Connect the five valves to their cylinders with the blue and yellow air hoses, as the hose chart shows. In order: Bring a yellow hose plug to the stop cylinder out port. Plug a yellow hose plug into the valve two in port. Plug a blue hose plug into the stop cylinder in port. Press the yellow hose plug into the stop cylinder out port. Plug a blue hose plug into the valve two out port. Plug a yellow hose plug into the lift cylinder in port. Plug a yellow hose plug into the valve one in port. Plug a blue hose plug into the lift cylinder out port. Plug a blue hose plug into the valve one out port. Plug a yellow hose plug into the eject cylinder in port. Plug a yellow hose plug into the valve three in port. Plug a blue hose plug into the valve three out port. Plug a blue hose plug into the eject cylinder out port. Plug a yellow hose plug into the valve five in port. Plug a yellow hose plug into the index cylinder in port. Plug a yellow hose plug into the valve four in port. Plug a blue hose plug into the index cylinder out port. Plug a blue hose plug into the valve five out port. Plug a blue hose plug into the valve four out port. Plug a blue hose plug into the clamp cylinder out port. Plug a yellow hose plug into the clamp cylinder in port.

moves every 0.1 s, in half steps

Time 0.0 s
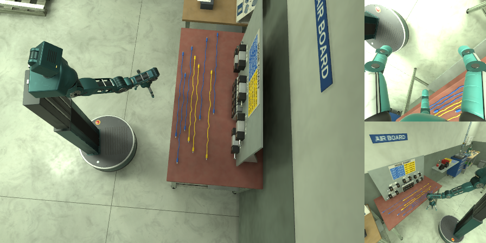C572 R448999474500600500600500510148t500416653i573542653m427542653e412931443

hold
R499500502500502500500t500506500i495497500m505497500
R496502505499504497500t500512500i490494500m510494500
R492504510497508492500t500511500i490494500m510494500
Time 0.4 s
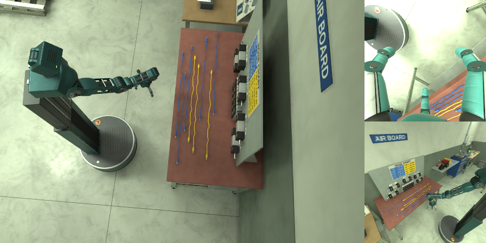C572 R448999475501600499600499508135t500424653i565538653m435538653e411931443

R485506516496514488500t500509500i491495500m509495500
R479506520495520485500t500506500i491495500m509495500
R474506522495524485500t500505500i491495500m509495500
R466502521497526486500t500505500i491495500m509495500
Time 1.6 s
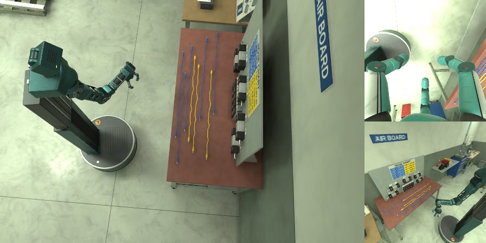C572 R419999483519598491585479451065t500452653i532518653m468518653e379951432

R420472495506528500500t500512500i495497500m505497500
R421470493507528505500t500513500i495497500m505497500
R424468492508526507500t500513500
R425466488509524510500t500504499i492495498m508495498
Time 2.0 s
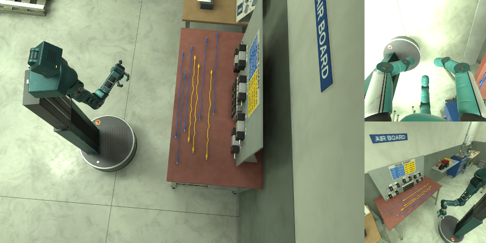C572 R402998482515599493574484435045t500468653i526515653m474515653e369954424

R427466484509522510500t500512495i482490492m518490492
R426464482509522510500t500504499i497498499m503498499
R426462480506520511500t500501501i505503502m495503502
R432464477506518511500
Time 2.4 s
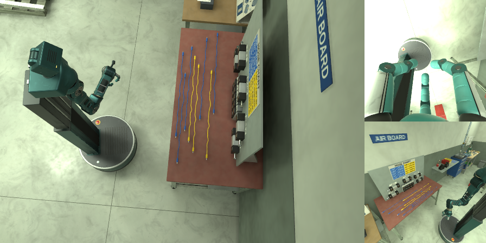C572 R388991478508600497565493424031t500473651i519511651m481511651e362955414

R442470479506516513500t500498501
R455476482505512510500
R472484489503506508500
R485490494
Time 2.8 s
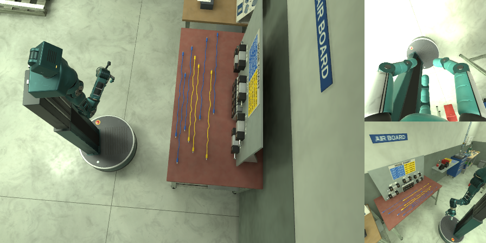C572 R378985474500600501558500419041t500471652i525514653m475514653e358955408

hold
hold
hold
B500500498
B501500492
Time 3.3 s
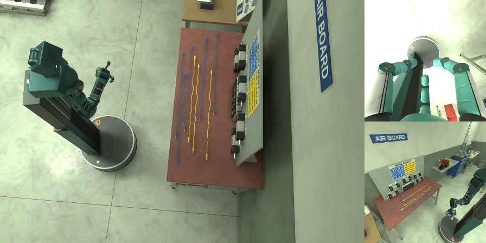C572 R377985474500600500558500419041t500471652i525514653m475514653e358955408

B503500484
B504500476
R503500499500502500500 B505500468
B506500461
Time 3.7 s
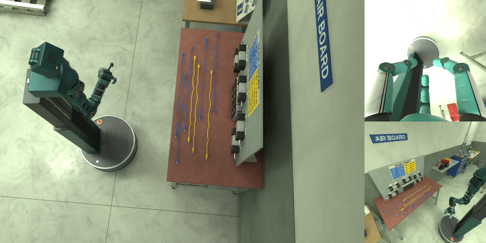C572 R382985472500600500554500416041t500471652i525514653m475514653e359955406

B507500454
B508500447
B509499441
B510499435
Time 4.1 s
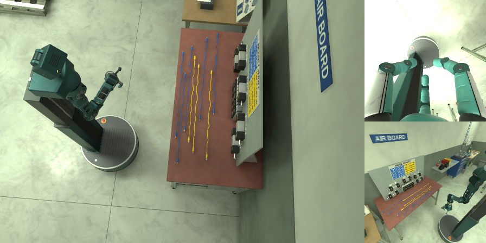C572 R393985466500600500541500409041t500471652i525514653m475514653e362955404

B510499430
B511499426
B512499423
R501500498 B513499419
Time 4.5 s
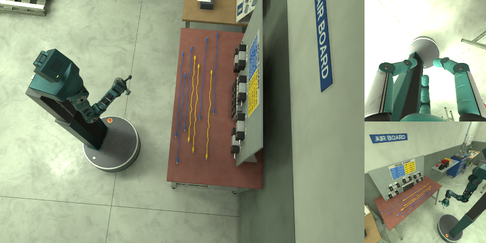C572 R410985452500600500518500402041t500471652i525514653m475514653e365955399

B513499417
B513499415
R500500500 B513499415
B513499415
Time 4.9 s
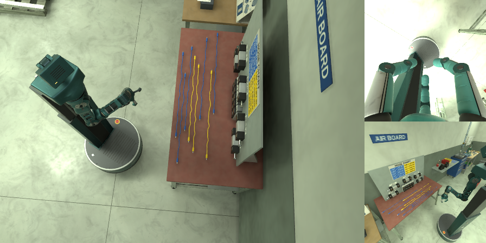C572 R424985433500600500494500400041t500471652i525514653m475514653e367955394

B513499415
B513499416
B512499418
B512499420
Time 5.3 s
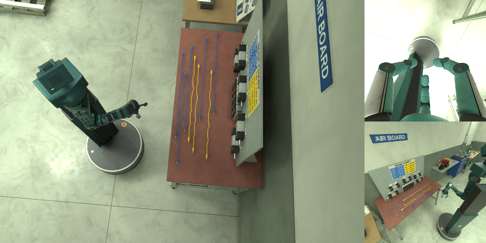C572 R433985412500600500469500405041t500471652i525514653m475514653e368955388

B512499423
B511499429
B510499433
B509499439
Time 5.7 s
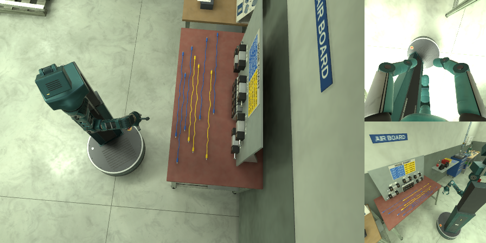C572 R436985392500600500450500414041t500471652i525514653m475514653e367955382

B509499445
B508499451
B506499458
B505499466
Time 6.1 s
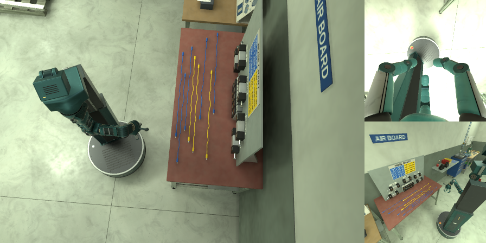C572 R435985379500600500438500421041t500471652i525514653m475514653e366955379

R501500503 B504499473
B503499481
B501499488
R499500502 B502499495
